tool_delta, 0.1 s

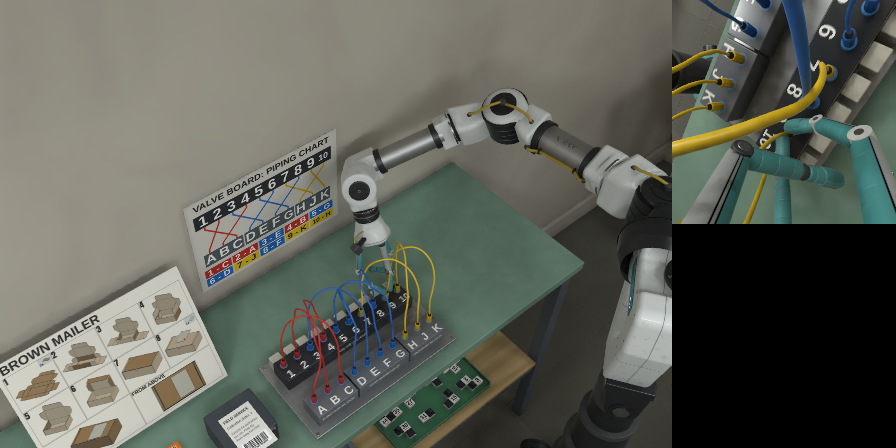R 96 1476 1125, 23 92 -31, -54 39 74, 34, tips 0 53 155, 7 3 198, -9 3 200. Base. Camera 1565, -1 74 67, 100 2 0

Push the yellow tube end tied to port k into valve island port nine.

R501503504500500500497t500500500i501503503m502501500 B500500500
